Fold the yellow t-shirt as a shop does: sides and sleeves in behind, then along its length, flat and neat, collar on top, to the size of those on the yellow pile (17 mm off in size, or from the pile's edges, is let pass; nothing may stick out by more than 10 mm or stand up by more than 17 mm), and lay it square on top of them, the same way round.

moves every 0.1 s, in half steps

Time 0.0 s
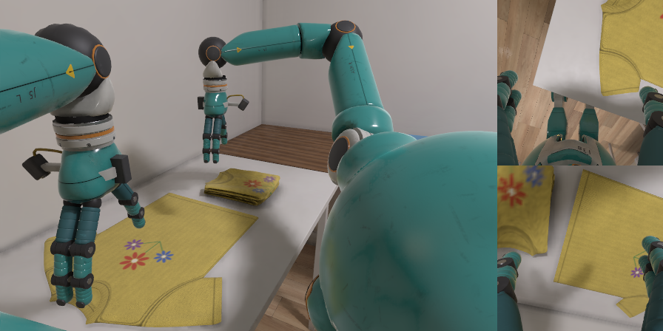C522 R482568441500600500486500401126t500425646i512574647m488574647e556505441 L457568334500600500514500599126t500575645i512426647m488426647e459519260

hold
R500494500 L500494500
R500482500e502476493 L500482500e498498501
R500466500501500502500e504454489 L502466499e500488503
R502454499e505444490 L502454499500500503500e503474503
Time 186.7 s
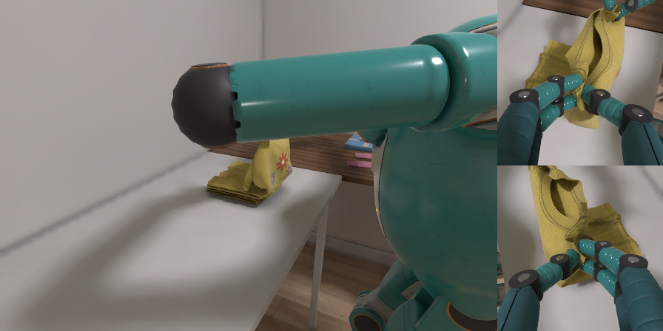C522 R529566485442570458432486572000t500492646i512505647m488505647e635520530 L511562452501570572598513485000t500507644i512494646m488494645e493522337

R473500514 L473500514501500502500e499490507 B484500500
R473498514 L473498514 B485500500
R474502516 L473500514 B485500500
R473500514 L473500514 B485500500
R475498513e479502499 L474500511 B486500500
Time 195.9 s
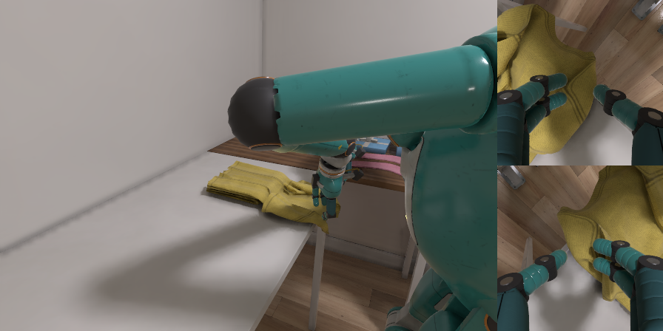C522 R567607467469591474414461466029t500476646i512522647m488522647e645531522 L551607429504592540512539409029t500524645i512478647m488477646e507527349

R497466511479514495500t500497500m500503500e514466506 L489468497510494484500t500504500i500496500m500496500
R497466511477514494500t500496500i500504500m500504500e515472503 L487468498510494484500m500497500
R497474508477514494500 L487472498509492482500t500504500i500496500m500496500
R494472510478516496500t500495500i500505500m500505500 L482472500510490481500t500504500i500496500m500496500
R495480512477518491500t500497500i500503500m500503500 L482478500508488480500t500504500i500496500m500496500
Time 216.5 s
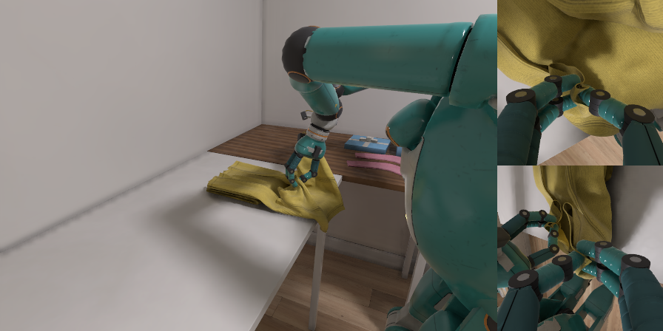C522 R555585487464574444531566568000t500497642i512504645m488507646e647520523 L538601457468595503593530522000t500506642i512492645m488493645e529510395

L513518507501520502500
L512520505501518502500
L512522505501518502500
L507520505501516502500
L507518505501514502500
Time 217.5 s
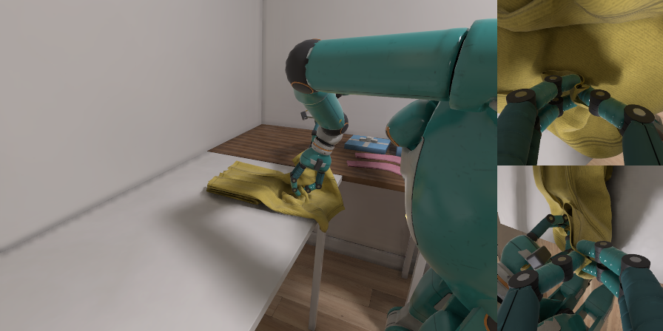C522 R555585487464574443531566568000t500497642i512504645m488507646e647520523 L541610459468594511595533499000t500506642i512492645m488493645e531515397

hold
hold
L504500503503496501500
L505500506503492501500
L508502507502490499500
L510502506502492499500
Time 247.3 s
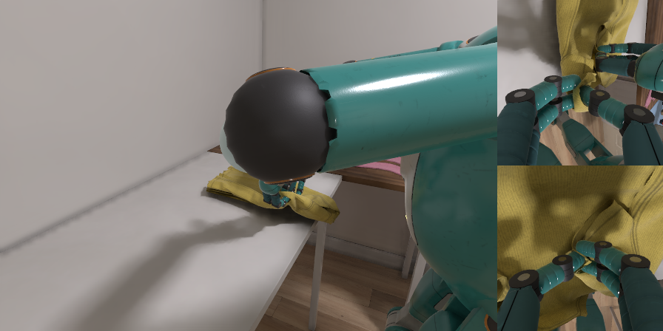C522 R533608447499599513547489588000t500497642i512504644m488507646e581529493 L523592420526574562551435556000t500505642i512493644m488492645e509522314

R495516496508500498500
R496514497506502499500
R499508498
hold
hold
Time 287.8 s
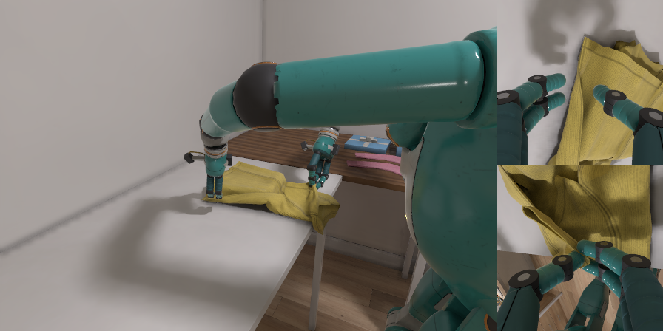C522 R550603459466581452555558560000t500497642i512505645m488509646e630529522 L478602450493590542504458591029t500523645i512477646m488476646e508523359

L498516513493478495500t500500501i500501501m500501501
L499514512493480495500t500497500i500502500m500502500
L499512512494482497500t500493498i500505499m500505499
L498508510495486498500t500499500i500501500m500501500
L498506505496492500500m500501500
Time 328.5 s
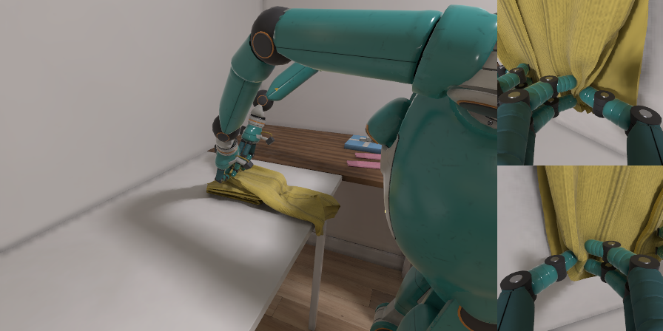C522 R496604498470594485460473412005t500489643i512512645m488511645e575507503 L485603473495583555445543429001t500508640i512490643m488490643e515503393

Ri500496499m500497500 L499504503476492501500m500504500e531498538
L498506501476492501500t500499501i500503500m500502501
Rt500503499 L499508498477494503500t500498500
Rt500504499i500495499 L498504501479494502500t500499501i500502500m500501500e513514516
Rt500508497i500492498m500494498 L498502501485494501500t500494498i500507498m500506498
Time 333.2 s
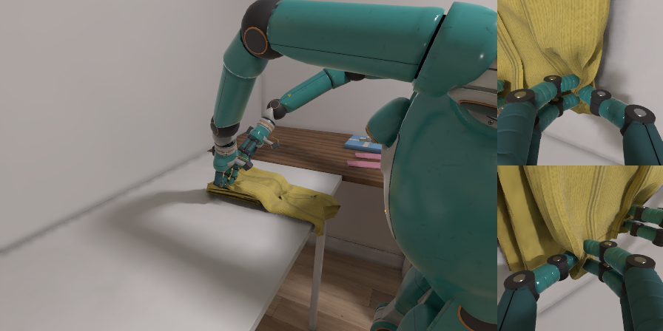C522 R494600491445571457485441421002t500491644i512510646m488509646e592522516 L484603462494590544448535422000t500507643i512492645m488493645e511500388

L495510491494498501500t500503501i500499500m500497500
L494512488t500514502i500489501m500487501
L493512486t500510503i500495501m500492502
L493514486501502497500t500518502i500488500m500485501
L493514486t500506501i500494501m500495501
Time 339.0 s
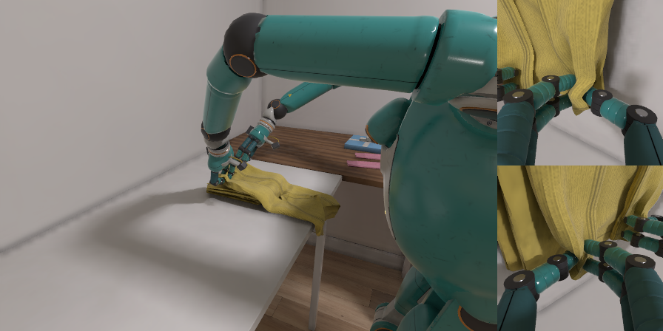C522 R494599491443570456487440421002t500491644i512510646m488509646e593522517 L482601464500583556447547430001t500508642i512490646m488489645e504506376

R513478500497496515500 L503470496523506509500
R514478497497496515500 L504474495523508509500m500515493
R513476500498494517500 L507472496524508508500
R514478497497494520500 L508474494524508508500
R518480495497494520500 L508474494525510509500
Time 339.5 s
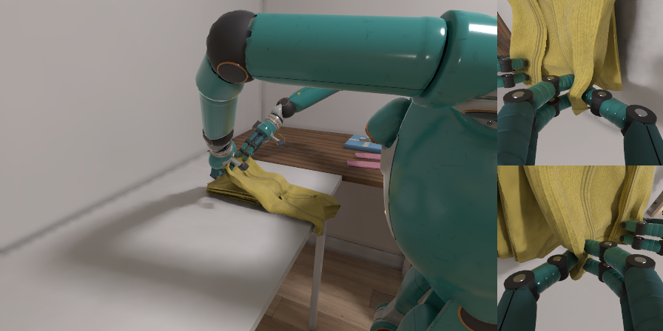C522 R498592490435559452500437422002t500491644i512510646m488509646e603525522 L483593463498569572438556445001t500507642i512489646m488489646e499507363

R518478495497492520500 L511472494526510511500m500516493
R518476495498490522500 L512472494526512511500
R521478496497490524500 L512474494527514513500
R521478496498490526500 L515474490530514514500
R521478493499488528500 L520472490530514514500i500517493
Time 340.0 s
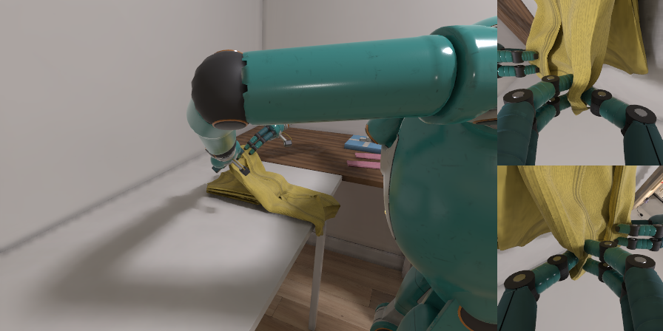C522 R502587489429546446517438424001t500491644i512510646m488509646e614533524 L486586462500552586428559464001t500507642i512489646m488489646e497522345

R525476492500486530500 L523474488529516517500
R527476491500486530500 L526476489530518518500
R525478492500484530500 L525478487528518519500t500484492
R527480491501482531500 L527480486527520517500
R527484491501484531500 L528480488525520518500
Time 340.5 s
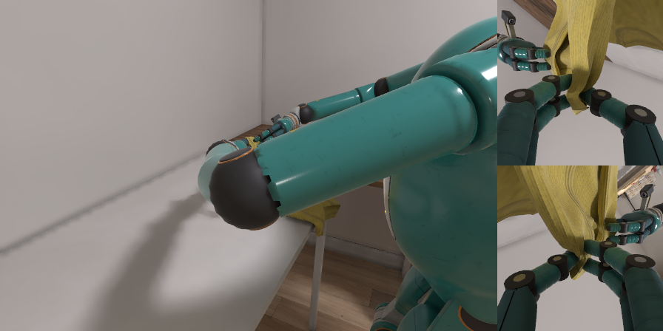C522 R510579486428525435546448428001t500491644i512510646m488509646e624544523 L494578458510526596414551495000t500507642i512490646m488489646e504548331

R528486490501484529500 L528484488525520518500i500517492
R528486490504482529500 L529484487525520521500m500516493
R528486490504482529500 L529488487522518520500
R530488489505482527500 L531488486522518520500
R530488489505482527500 L531488486520520521500
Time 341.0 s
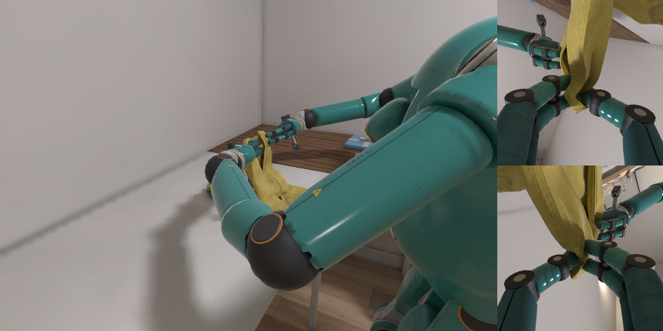C522 R517575483434510426567464435001t500491644i512509646m488509646e629552520 L501574455522511597408535517000t500506642i512490646m488489646e514565328

R530488489508482528500 L532488488518520522500m500516492
R529490487508482528500 L532488488517518520500
R529494487508480525500 L533490485516518521500
R529494487510480524500 L531492486514520522500t500485492
R531494486510482524500 L530494489514520522500
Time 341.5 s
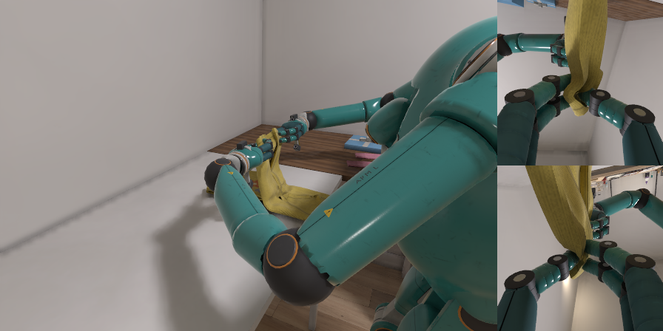C522 R526572480447501415585490448001t500491644i512509646m488508646e629556518 L511570450540501592409510540000t500505642i512490646m488489646e518571329

R530498484510482524500 L529498487514518522500
R528502485512482523500 L528498485511518521500
R527502486511482521500 L529500487509518522500
R527502486512482519500 L529502487509518522500m500517492
R527502486512484519500 L531504486509518522500
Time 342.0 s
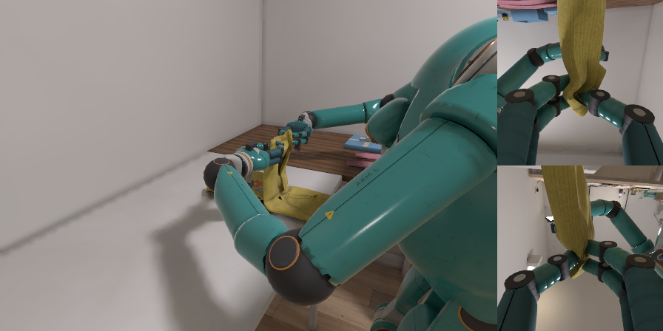C522 R534572476460501408591511461000t500491644i512509646m488508646e629557518 L518570447553501585416489553000t500505642i512490646m488489646e519572330

R527502486513484520500 L531504486508516523500i500518492
R527506486515484519500 L529504487507516521500
R525506487514484518500 L527506486506516520500
R526508489513486516500 L528506488506514520500
R526508489515486515500 L528506488504514521500
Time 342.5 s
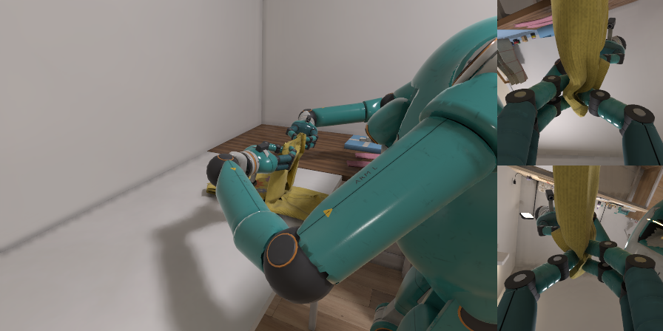C522 R541574472474507404592531477000t500491644i512509646m488508646e630556518 L526572443564507576429469563000t500505642i512490646m488490646e518571330

R522506491513488511500 L521506489504512516500
R512502496 L510504493503506510500
R504500498501498502500
R500500500 L500500500
hold
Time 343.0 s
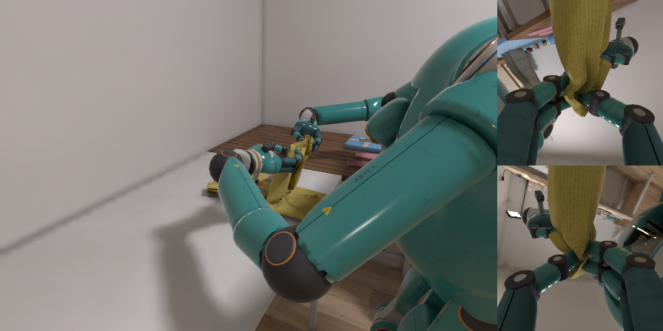C522 R545575470479512403591539485000t500491644i512509646m488508646e630555519 L530573441568512572436461566000t500505642i512490646m488490646e518570329

hold
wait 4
R509502495503498505500 L509502495501502506500
R516506492507498510500 L518506491504504512500
R520508490509496513500 L521510489506504515500
R521510489510496515500 L524512490507504517500
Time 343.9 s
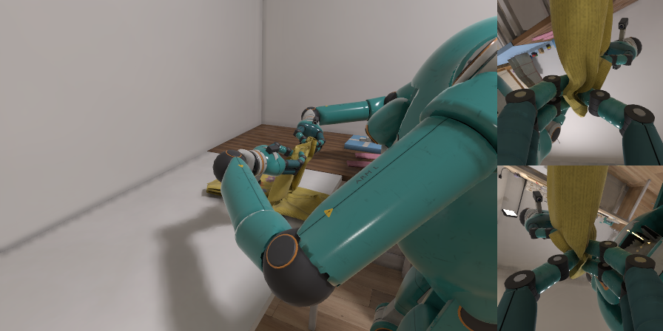C522 R547576469480515403589545489000t500491644i512509646m488508646e633555519 L533574439569515571441455567000t500505642i512490646m488490646e518570328

R523512488511496517500 L523514488507504519500
R525514487514496518500 L525516487506506520500
R524516485514494518500 L526518484507506521500
R524518485514494518500 L526518484508504523500
R525520487515496519500 L527522486508504523500
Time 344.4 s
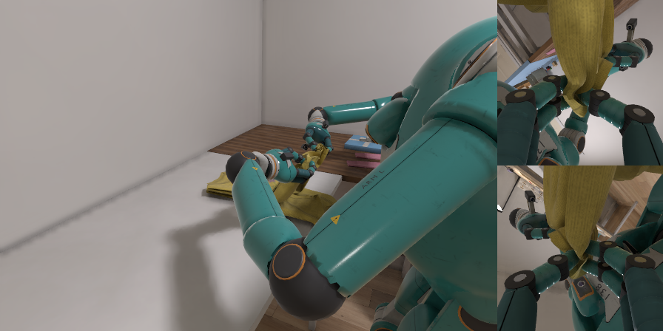C522 R554580465481523405580559499000t500491644i512509646m488508646e639555519 L540579436568523570454440565000t500505642i512490646m488490646e520571323

R523520488515496519500 L527524486508504523500
R522522486513496520500 L523524488508504523500
R521524484514496522500 L522526491508504525500
R522526486515496519500 L521528489508504523500
R520526490515498519500 L521526489508502523500
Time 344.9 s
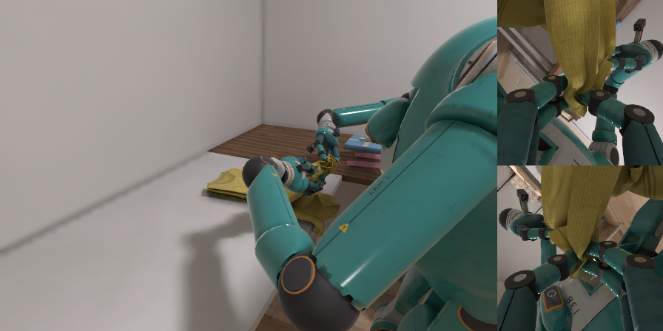C522 R559586462480531407569572509000t500491644i512509646m488508646e646556518 L545585433565532569469428562000t500505642i512490647m488490646e523572319

R520526490514498518500 L520526490507502521500
R518524491513498516500 L515526490506502520500e516510487
R514524493512498514500 L513526491505502518500
R514526493509498513500 L514526493506502515500
R512524494508498511500 L512526496505502513500
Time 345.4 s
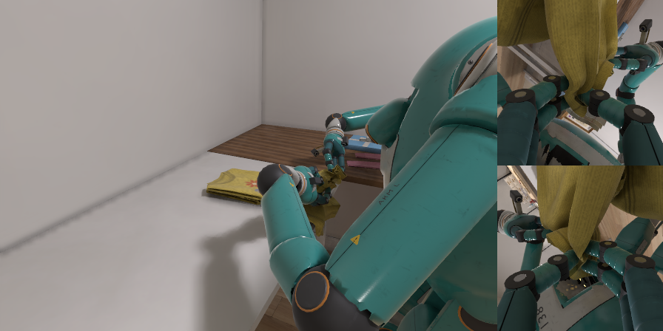C522 R564593459476539411557580520000t500491644i512509646m488508645e652556517 L550592430560539570484420558000t500505642i512490647m488490646e526574315

R508520494507498510500 L510522497504502512500
R503512496505500506500 L505512497502500508500
R502506499
hold
R500500500
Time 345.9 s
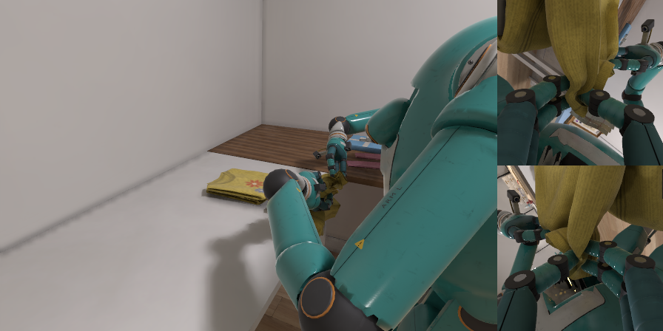C522 R565597458474542413552582524000t500491644i512509646m488508645e654557516 L551596429557541571490418556000t500505642i512490647m488491646e528575314

hold
hold
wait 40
R494492505495500494500 L493492504498500492500
R485484510489502488500 L483482507497498486500
R482480514488502486500 L478476509495498482500
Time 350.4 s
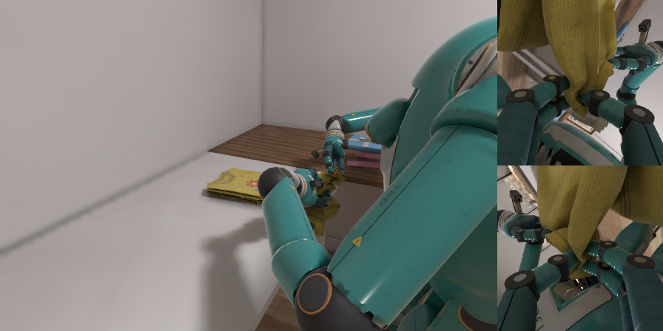C522 R563594460475539411557580519000t500491644i512509646m488508645e652557516 L549594430559539571484420557000t500505642i512490647m488491646e527575315

R482478514485504485500 L476474510495498478500
R481476515485504483500 L476472510495496478500
R479476516484504481500 L473472509495496478500
R476474519484504481500 L473472509496496475500
R476474519483506480500 L472470512495494473500
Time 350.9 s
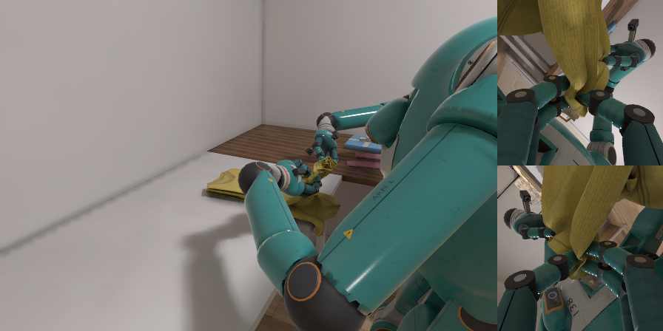C522 R558587464478529407570571505000t500491644i512509646m488508645e645557517 L542586433564528571465428560000t500505642i512491646m488490646e524574319

R475472517480506479500 L472470515492494472500t500485492
R474470516480506479500i500493498 L470470516492494472500
R472470519482508478500 L467468515494492471500
R473468521482508478500t500508497 L469468514494490471500
R471470522482510478500m500494498 L469470514491490471500
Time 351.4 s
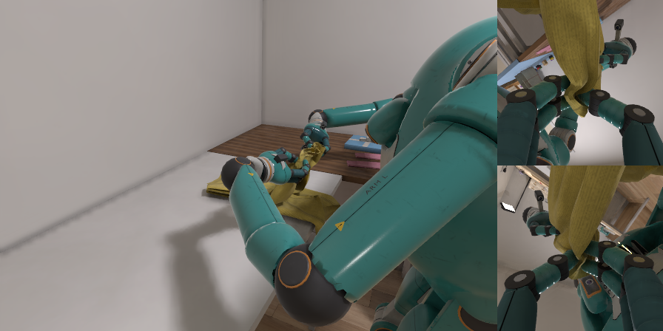C522 R551580469476517404582557490000t500491644i512508646m488508645e639557518 L535578437565517574445443561000t500505642i512491646m488490646e522573323

R471470522482510478500 L467470515491490471500
R470472520481510476500i500493497 L467472515492490472500
R469478518481510476500 L467476515492490472500
R469482518484510477500 L467480515492490472500
R471482517484510479500 L468482517492490475500
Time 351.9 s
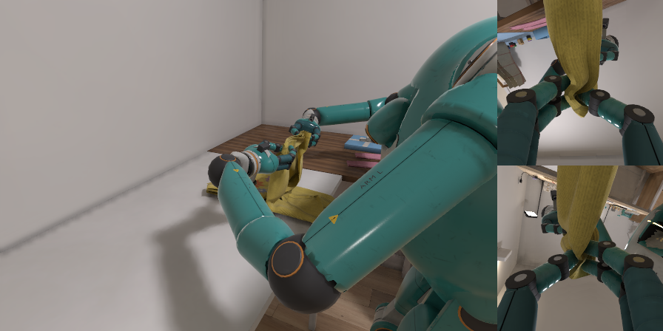C522 R543573475470507405590535474000t500491645i512508646m488507646e634556518 L526571441561507579428465559000t500505642i512491646m488490646e520572327

R470484516484512479500t500509496 L468484517492490475500
R470486516487512480500 L468488517492488475500
R472490515488510481500 L471490513492488480500
R472490515488510481500 L471490513492490480500
R473492514489510483500 L472492512493492481500
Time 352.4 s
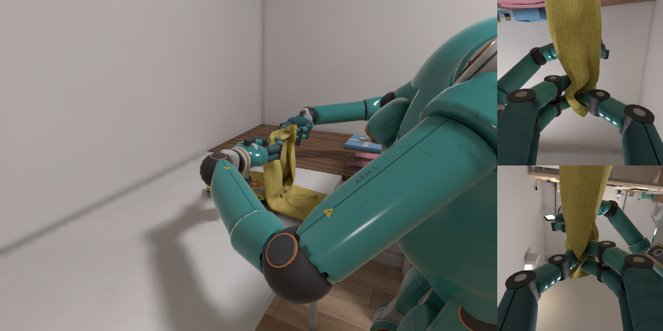C522 R535569479461501408591514462000t500491645i512508646m488507646e630555519 L517567445554501584417486554000t500505642i512491646m488490646e518570329

R478494514492508484500 L477494512492492484500
R487498509 L486496507495494491500
R496498502498502496500
hold
hold
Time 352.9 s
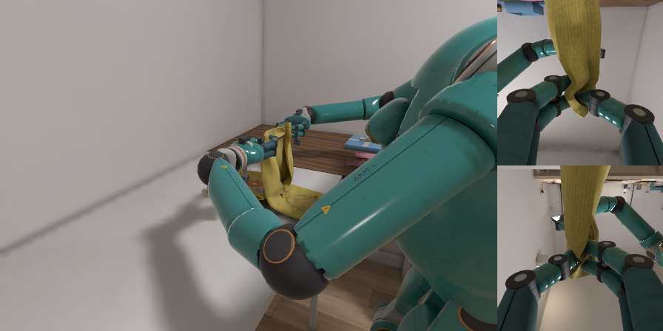C522 R532568481458500409591505458000t500491645i512508646m488507646e629555519 L514566447551500586414494551000t500505642i512491646m488490646e517570330

hold
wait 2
R495498498502496504500 L499506498501504502500
R490496494503494505500 L501512497502506504500
R492498493505494504500 L504516498503506505500
R498500492505494506500 L507520496504506507500
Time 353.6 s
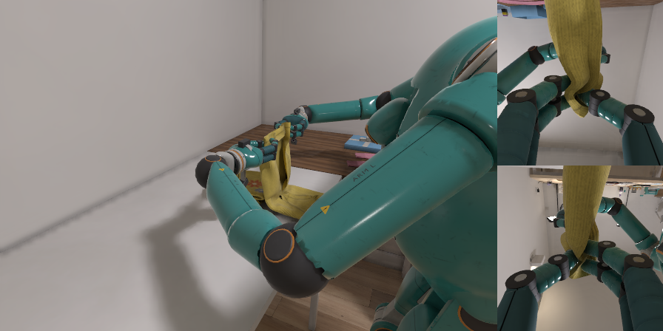C522 R530568480461501408592509462000t500491645i512508646m488507646e626555519 L515569447554500584416491554000t500505642i512491646m488490646e518570331

R507508492504494507500 L511522494502506508500
R514516488504494507500 L514524493502506508500
R520524487504494507500 L520524490502506508500
R526528484505494509500e513504500 L523524488504506507500
R529530483506494508500e518504500 L525524487505506509500
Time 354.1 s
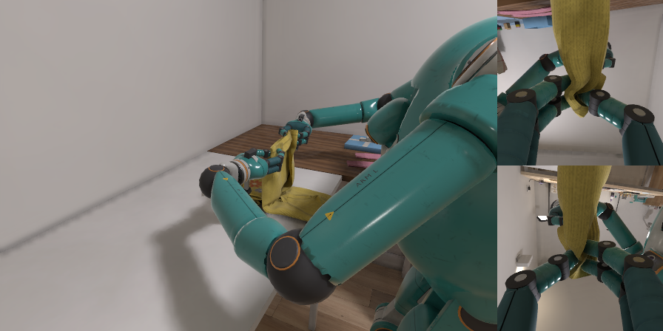C522 R535573476466502406593517467000t500491645i512508646m488507646e627556518 L519575444559502581420483558000t500505642i512491646m488490646e520573331

R530530484506494508500 L527524486503506510500
R528530485505494509500 L528524488503506510500
R527528486505494509500 L526524489504506512500
R525526487507494510500 L523524488505506513500
R523526488510492511500 L522526486505508513500
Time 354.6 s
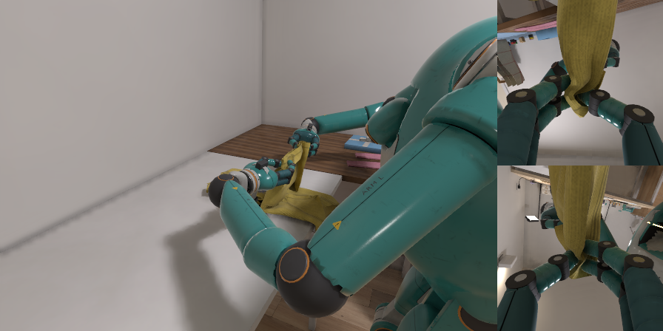C522 R543581472471506404593527474000t500491645i512508646m488507646e631559517 L526582440563506578426472562000t500505642i512491646m488490646e523575328

R523528488510492511500 L523526488505508513500
R525528487509492513500 L523526488505508513500
R525526487509494513500 L523524488504508516500
R523526488509494513500 L521524489504508516500
R521524489512492514500 L521524489505508518500
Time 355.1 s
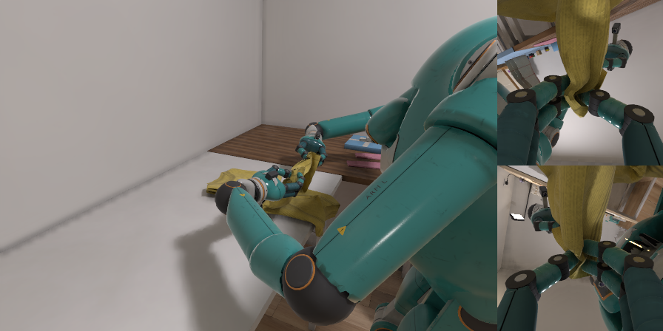C522 R549588469476511404590539482000t500491645i512508646m488507646e634561516 L532588437567511574435461565000t500505642i512491646m488490646e524576327

R523524488512492514500 L521522489505508518500
R521522489513494516500 L520520490506508520500
R520522490514494518500 L520522490505508522500
R520520490514494518500 L520522490505508522500
R522520491514494518500 L520520490505508522500
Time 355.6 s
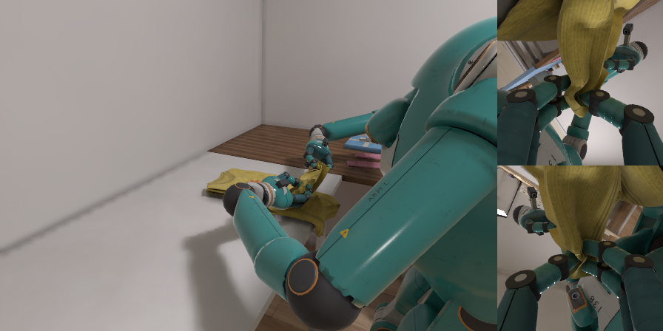C522 R555594466480519404584554493000t500491645i512508646m488507646e638562515 L537595434569520569449446567000t500505642i512491646m488491646e525577325

R520518490515494519500 L519516493506508524500
R518518491516494521500 L519514493507508526500
R519516493516494519500 L519516493504508525500
R519514493516494519500 L520516490504508525500
R519514493516494519500 L518514491506506524500
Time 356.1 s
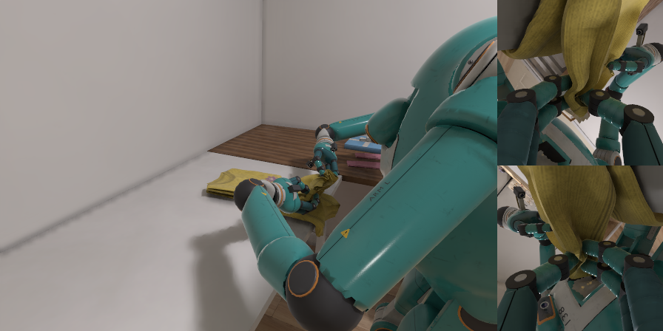C522 R560599463481531407572569508000t500492645i512508646m488507646e643561515 L543600432568534565470432567000t500505642i512491647m488491646e525576322

R519514493515496517500 L518514491505506522500
R519512493515496515500 L519512493502506521500
R517510493515496515500 L517510493502504521500
R515510494515496515500 L515508494502504521500
R515510494515496515500 L514508493502504521500
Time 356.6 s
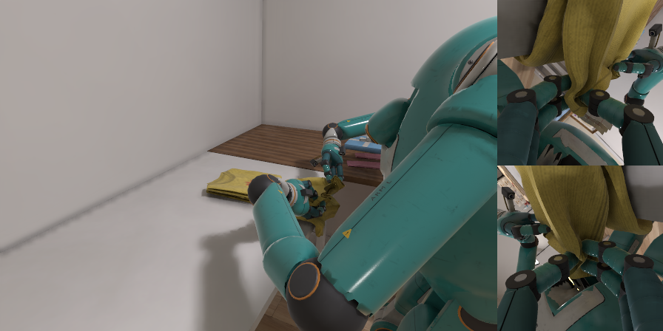C522 R565603461479541411561577521000t500492645i512508646m488507646e649559516 L548603430563545564487426566000t500505642i512491647m488491646e525575319

R515508494514496513500 L512508494501504520500
R513506495513496511500 L513508495502504517500
R507504496508498507500 L508504498501502511500
hold
hold
L500500500
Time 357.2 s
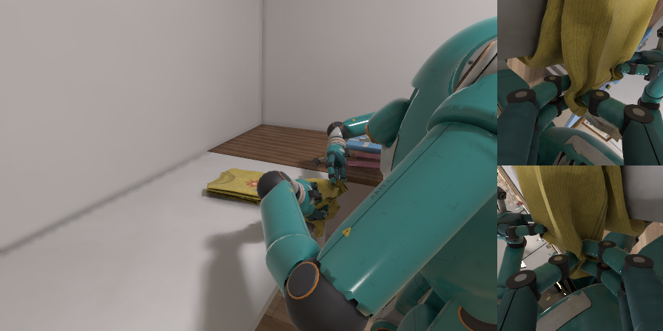C522 R567604460478546414555579528000t500492645i512508646m488507646e652558516 L549604429559551563496424565000t500505642i512491647m488491646e524573318

hold
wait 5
R496492502493502499500
R492484502487504498500 L500498500
R489482501487506496500
R486484498487506496500 L500498500
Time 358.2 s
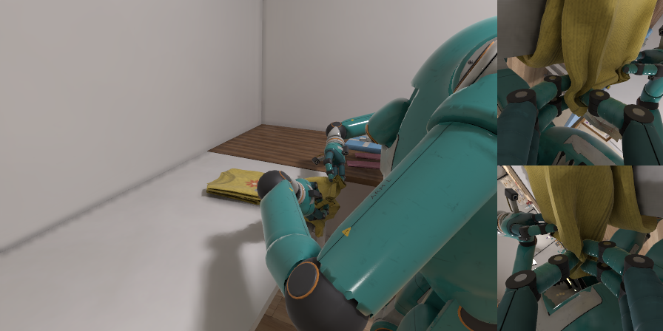C522 R565601461476539411557580519000t500492645i512508646m488507646e652559515 L550604429559551563496424565000t500505642i512491647m488491646e524573318

R487488496487504498500
R489490492488504499500
R492494489489506501500
R494500485492506502500 L500500500501500502500
R493502479493506504500 L500500500499502503500
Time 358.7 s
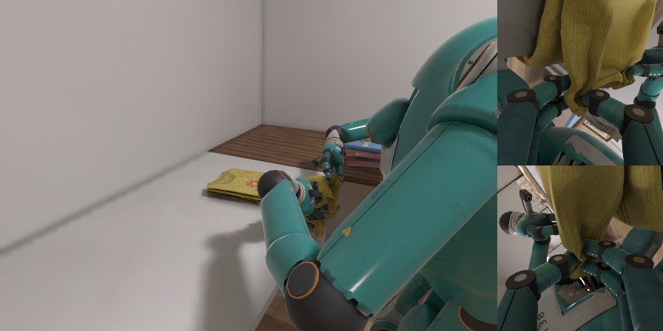C522 R562599458472530409558581509000t500491645i512508646m488507646e651562513 L550604429559551563496424565000t500505642i512491647m488491646e524573318

R493504474494504505500 L500500500499502503500
R495506478497502506500 L500502500499500503500
R499506485500502504500 L502502499500500504500
R505510493505500506500m500494498 L504502500499502507500
R512516496511496508500 L504504500499502507500
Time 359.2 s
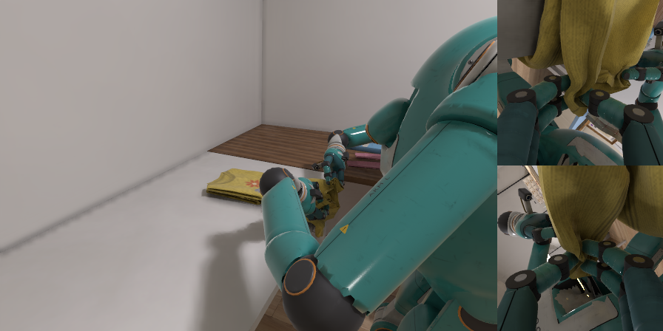C522 R562601453469528409554584508000t500491645i512508646m488507646e652565511 L550604429557554562500424565000t500504642i512491647m488491646e523573318

R515518499514496509500 L504506498499502507500
R514518502515496508500 L504504498499502507500
R513514504517494507500 L504504498500502509500
R512510510518494504500 L504504498500502509500
R514508513518496504500i500492497 L504504500500500509500
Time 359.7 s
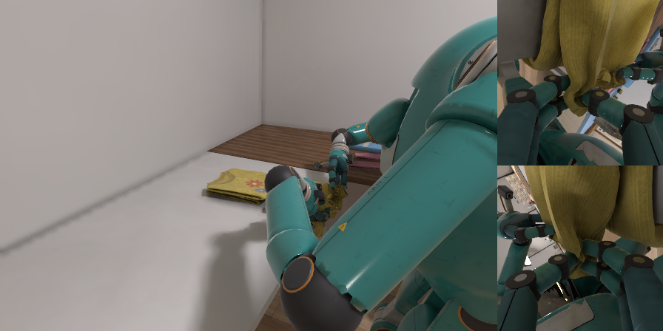C522 R566605455471541414547585524000t500491645i512508646m488507646e655563512 L551606428554558561507425566000t500504642i512491647m488491646e523572318

R515508515517496502500 L504504500500500509500
R512508514519494501500 L506504499500502509500
R509506513517494502500 L505504502500502509500
R509506513517496502500 L504504500500500509500
R510504511517496502500 L504504500501500506500
